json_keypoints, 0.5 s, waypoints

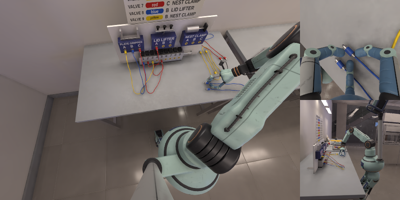R 352 -296 15, 11 61 -78, -15 -77 -62, 25, tips 0 -20 133, 18 10 132, -18 10 133. Base. Head -9 68. Camera 28 201 661, 37 -6 -93, -16 -99 0
{"arm": {"points": [338.9, -369.1, 109.5, 355.1, -278.5, 29.3, 348.3, -313.0, 1.5], "thumb": [0.0, -20.5, 132.8], "index": [17.8, 10.3, 132.3], "middle": [-17.6, 10.0, 132.5]}, "base": [0.0, 0.0, 0.000], "head": [-0.160, 1.189]}

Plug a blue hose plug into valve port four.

{"arm": {"points": [339.5, -368.5, 106.4, 354.9, -278.5, 25.4, 348.3, -313.5, -2.2], "thumb": [0.0, -20.9, 132.7], "index": [17.6, 10.3, 132.8], "middle": [-17.7, 9.7, 132.9]}, "base": [0.2, 0.0, 0.000]}
